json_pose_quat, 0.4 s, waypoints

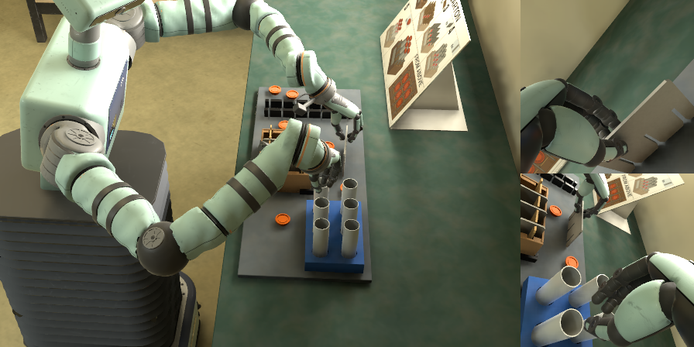R 583 -215 173, 0 0 -100, 61 80 0, 13, tips 13 27 104, 20 52 106, 5 52 105. L 639 51 76, 7 0 -100, -99 8 -7, 4, tips 13 -31 105, 20 -49 105, 5 -47 106. Base. Camera 544 -1227 1146, -6 73 -68, 100 7 -2
{"right": {"position": [0.583, -0.215, 0.173], "rotation": [0.001, 0.320, 0.948, 0.002], "gripper": 0.013, "thumb": [0.013, 0.027, 0.104], "index": [0.020, 0.052, 0.106], "middle": [0.005, 0.052, 0.105]}, "left": {"position": [0.639, 0.051, 0.076], "rotation": [0.025, -0.677, 0.735, -0.024], "gripper": 0.004, "thumb": [0.013, -0.031, 0.105], "index": [0.020, -0.049, 0.105], "middle": [0.005, -0.047, 0.106]}, "base": [0.000, 0.000, 0.000]}

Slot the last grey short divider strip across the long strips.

{"left": {"position": [0.640, 0.051, 0.087], "rotation": [0.024, -0.664, 0.747, -0.024], "gripper": 0.001, "thumb": [0.013, -0.037, 0.103], "index": [0.019, -0.046, 0.105], "middle": [0.005, -0.042, 0.104]}}
